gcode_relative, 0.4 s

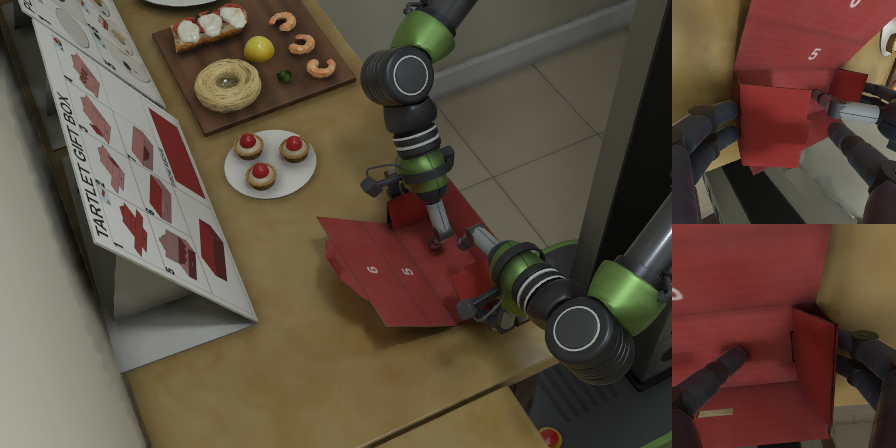R 329 -46 15, 0 -3 -100, 0 -100 3, 65, tips 0 -41 141, 12 41 143, -12 41 143. L 328 109 71, 1 -63 -78, 1 -78 63, 76, tips 0 47 146, 12 -46 147, -12 -47 146. Base. Camera 723 640 1014, -23 -58 -78, -90 44 -7

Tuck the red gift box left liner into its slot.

T1 G91 G1 X0.0 Y0.0 Z0.0 A0.0 B0.0 C0.0 S78.0
T2 G91 G1 X0.0 Y44.4 Z10.6 A-0.6 B0.1 C0.1 S75.4
